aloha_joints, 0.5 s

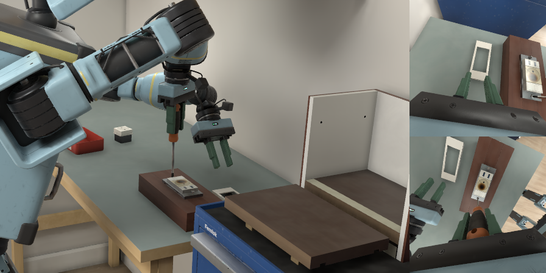R joints 137 0 -113 92 -60 69 127, 412 58 203, -1 0 -100, -73 -68 0, 33. L joints 80 34 -67 86 -90 62 -38, 559 79 86, 12 -63 -77, -98 -18 0, 30. Torso joints 469. Base. Camera -88 -1563 728, 32 90 -31, 95 -32 5
[1.403, 0.590, -1.168, 1.502, -1.572, 1.075, -0.663, 0.27, 2.390, 0.002, -1.977, 1.605, -1.039, 1.200, 2.219, 0.30, 0.469, 0.000, 0.000, 0.000]

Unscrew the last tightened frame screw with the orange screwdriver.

[1.404, 0.590, -1.167, 1.502, -1.571, 1.075, -0.663, 0.27, 2.254, 0.036, -1.830, 1.595, -1.197, 1.335, 1.111, 0.00, 0.469, 0.000, 0.000, 0.000]
